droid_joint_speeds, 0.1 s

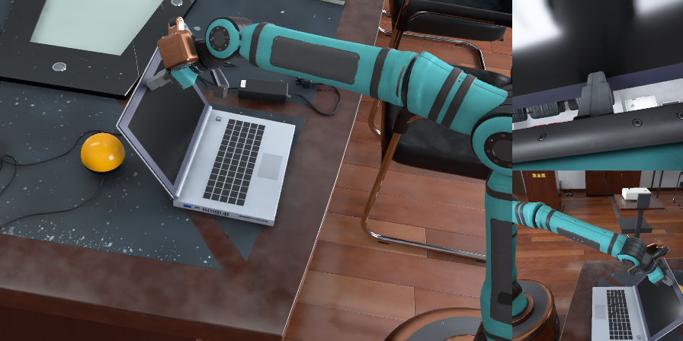R joints -21 15 87 28 35 -38, 882 375 211, 55 50 -67, -67 74 0, 0. Camera -35 870 1065, 51 -45 -73, -60 -80 8

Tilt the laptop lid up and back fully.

[-0.02, 0.07, -0.04, 0.00, -0.04, 0.01, 1.00]
